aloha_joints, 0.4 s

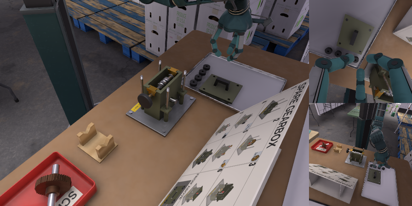R joints 46 40 69 40 -100 107, 487 -320 183, 0 0 -100, -80 -60 0, 30, tips 0 -24 152, 20 11 152, -20 12 152. Torso joints 730. Base. Camera 120 -893 571, 14 69 -70, 98 -19 1
[0.802, 0.692, 1.199, 0.703, -1.738, 1.876, 0.20, 0.000, -0.024, 0.152, 0.020, 0.011, 0.152, -0.020, 0.012, 0.152, 0.730, 0.000, 0.000, 0.000]

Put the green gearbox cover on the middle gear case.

[0.762, 0.754, 0.961, 0.699, -1.644, 1.708, 0.20, 0.000, -0.025, 0.153, 0.020, 0.012, 0.153, -0.020, 0.012, 0.152, 0.731, 0.000, 0.000, 0.000]
